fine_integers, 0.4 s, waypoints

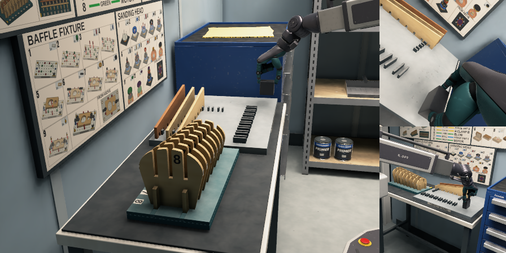R 578 -337 112, 0 0 -100, 99 -10 0, 26, tips 15 13 122, 15 76 123, 7 31 73, -8 28 66, -17 31 57. Base. Camera 625 1204 518, 16 -92 -36, -99 -15 -4
57847,-33748,11219,-23331,-21013,-33,2587,1501,1269,12238,1515,7594,12299,691,3117,7262,-819,2836,6626,-1665,3080,5732,0,0,0

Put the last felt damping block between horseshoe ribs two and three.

60728,-26218,13219,-23328,-21004,-45,1158,1625,2902,11914,1725,5583,12008,691,3219,7019,-817,2833,6287,-1663,3062,5663,8,2,-2
